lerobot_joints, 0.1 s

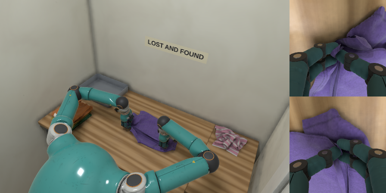R joints 116 67 -77 116 81 -82 -103, 524 -140 829, 26 0 -97, -97 0 -26, 0, tips 0 -3 141, 12 7 144, -12 7 145. L joints 108 64 -67 117 -102 89 77, 517 134 827, 26 0 -97, 97 -1 26, 0, tips 0 5 142, 12 -6 144, -12 -8 146. Torso joints 335. Base. Camera -280 -504 1885, 65 43 -63, 58 -82 4
{"right_j1.pos": 115.9, "right_j2.pos": 66.7, "right_j3.pos": -77.3, "right_j4.pos": 116.1, "right_j5.pos": 81.5, "right_j6.pos": -82.1, "right_j7.pos": -102.8, "right_grip.pos": 0, "right_thumb_x.pos": 0.0, "right_thumb_y.pos": -3.3, "right_thumb_z.pos": 140.6, "right_index_x.pos": 11.5, "right_index_y.pos": 6.8, "right_index_z.pos": 144.4, "right_middle_x.pos": -11.5, "right_middle_y.pos": 6.9, "right_middle_z.pos": 144.6, "left_j1.pos": 107.6, "left_j2.pos": 64.3, "left_j3.pos": -66.7, "left_j4.pos": 117.2, "left_j5.pos": -102.0, "left_j6.pos": 88.7, "left_j7.pos": 77.2, "left_grip.pos": 0, "left_thumb_x.pos": 0.0, "left_thumb_y.pos": 5.1, "left_thumb_z.pos": 141.8, "left_index_x.pos": 11.5, "left_index_y.pos": -6.3, "left_index_z.pos": 144.3, "left_middle_x.pos": -11.5, "left_middle_y.pos": -8.3, "left_middle_z.pos": 145.6, "t1.pos": 334.8, "forward.pos": 0.0, "left.pos": 0.0, "turn_left.pos": 0.0}

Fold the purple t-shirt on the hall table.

{"right_j1.pos": 116.2, "right_j2.pos": 66.7, "right_j3.pos": -77.1, "right_j4.pos": 115.9, "right_j5.pos": 81.9, "right_j6.pos": -82.4, "right_j7.pos": -103.0, "right_grip.pos": 0, "right_thumb_x.pos": 0.0, "right_thumb_y.pos": 15.7, "right_thumb_z.pos": 128.6, "right_index_x.pos": 11.5, "right_index_y.pos": -11.6, "right_index_z.pos": 135.1, "right_middle_x.pos": -11.5, "right_middle_y.pos": -11.8, "right_middle_z.pos": 134.6, "left_j1.pos": 108.0, "left_j2.pos": 64.2, "left_j3.pos": -66.5, "left_j4.pos": 116.9, "left_j5.pos": -101.6, "left_j6.pos": 89.1, "left_j7.pos": 77.0, "left_grip.pos": 0, "left_thumb_x.pos": 0.0, "left_thumb_y.pos": -9.1, "left_thumb_z.pos": 133.7, "left_index_x.pos": 11.5, "left_index_y.pos": 6.5, "left_index_z.pos": 138.3, "left_middle_x.pos": -11.5, "left_middle_y.pos": 7.4, "left_middle_z.pos": 138.5, "t1.pos": 334.8, "forward.pos": 0.0, "left.pos": 0.0, "turn_left.pos": 0.0}
